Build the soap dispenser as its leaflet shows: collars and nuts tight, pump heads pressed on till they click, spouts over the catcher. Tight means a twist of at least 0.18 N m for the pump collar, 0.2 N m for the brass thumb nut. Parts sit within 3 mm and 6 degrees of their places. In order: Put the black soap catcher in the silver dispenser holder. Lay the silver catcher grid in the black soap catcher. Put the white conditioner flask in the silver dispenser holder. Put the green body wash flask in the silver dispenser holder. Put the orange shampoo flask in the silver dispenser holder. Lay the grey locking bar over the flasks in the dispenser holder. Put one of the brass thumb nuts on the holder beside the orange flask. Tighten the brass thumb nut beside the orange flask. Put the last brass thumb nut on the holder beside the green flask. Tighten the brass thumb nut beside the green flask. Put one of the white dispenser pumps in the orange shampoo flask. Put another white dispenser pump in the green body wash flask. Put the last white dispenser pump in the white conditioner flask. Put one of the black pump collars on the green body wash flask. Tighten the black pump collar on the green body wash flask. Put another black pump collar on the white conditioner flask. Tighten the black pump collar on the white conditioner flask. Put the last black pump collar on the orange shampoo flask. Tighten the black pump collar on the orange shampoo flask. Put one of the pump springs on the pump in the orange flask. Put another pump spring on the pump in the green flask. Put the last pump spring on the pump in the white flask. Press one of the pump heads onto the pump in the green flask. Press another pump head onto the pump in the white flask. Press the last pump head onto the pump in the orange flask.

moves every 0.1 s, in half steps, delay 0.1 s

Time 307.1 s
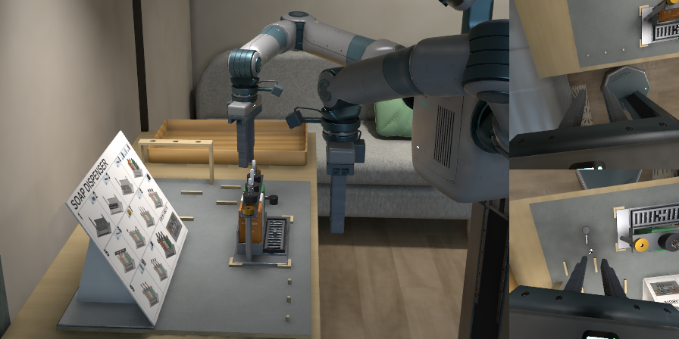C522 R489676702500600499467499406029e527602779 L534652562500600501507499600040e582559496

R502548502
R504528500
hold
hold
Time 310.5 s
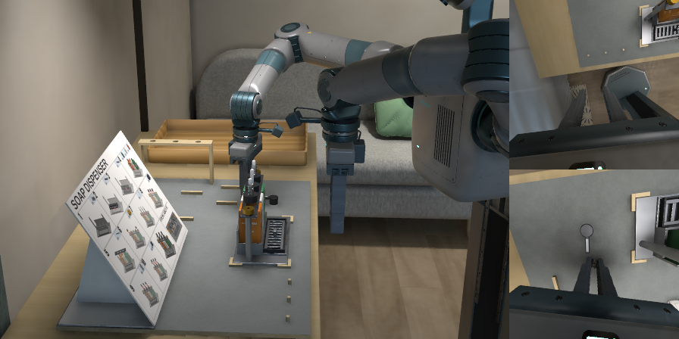C522 R489703704500600500468500405013e524609777 L534652562500600501507499600040e582558496

R502446500
R500408500
R502380498
R501364490
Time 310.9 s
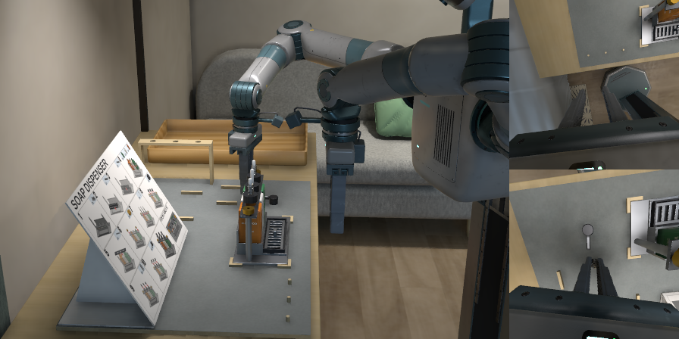C522 R489693704500600500468500405013e526608778 L534652562500600501507499600040e582558496

R504358478e493452490
R507366453e472440470
R509378425
R509394401
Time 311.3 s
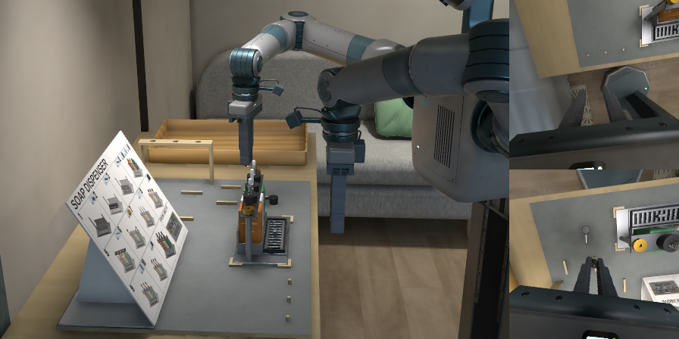C522 R489669698500600500468500405013e524598776 L534652562500600501507499600040e582559496

R510408383
R511424373
R511434367e424430391
R511442367
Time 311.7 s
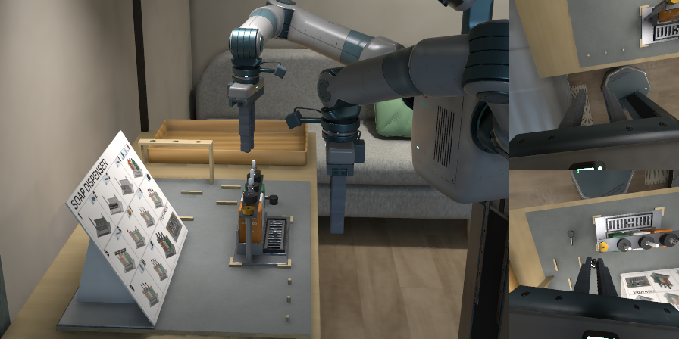C522 R490657681500600501468501405013e515590765 L534652562500600501507499600040e582559497

R511446371
R511452377
R512460385
R511476405
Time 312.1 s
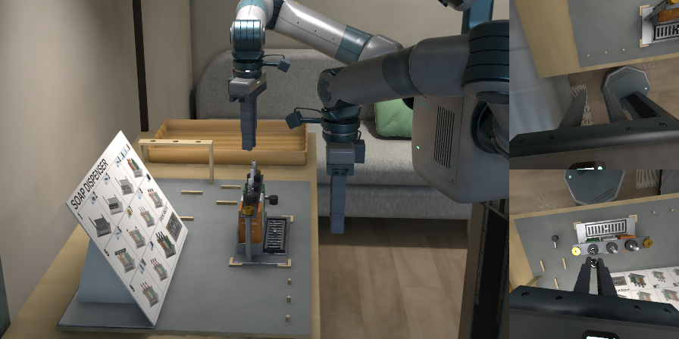C522 R492648660500600501468501405013e504579746 L534652562500600501507499600040e582559497

R509492429
R505500460
R503502482
hold
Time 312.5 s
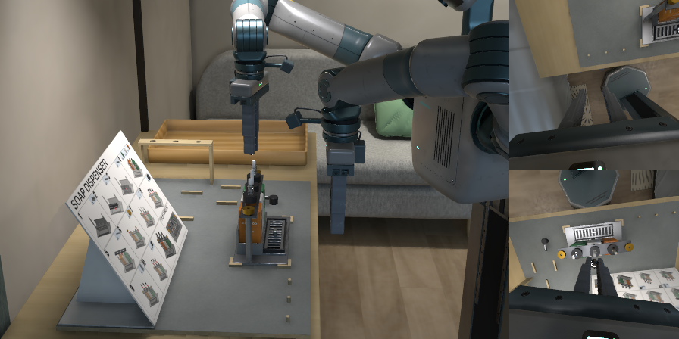C522 R493647649500600501468501405013e499576733 L534653562500600501507499600040e582559496

hold
hold
hold
hold
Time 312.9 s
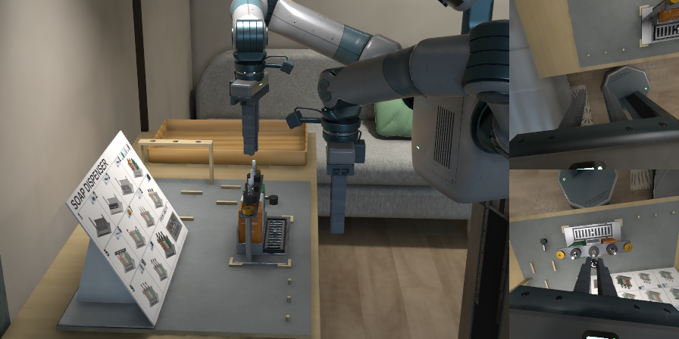C522 R493647648500600500468500405013e499576733 L534652562500600501507499600040e583559496

hold
R502498504
hold
hold
hold
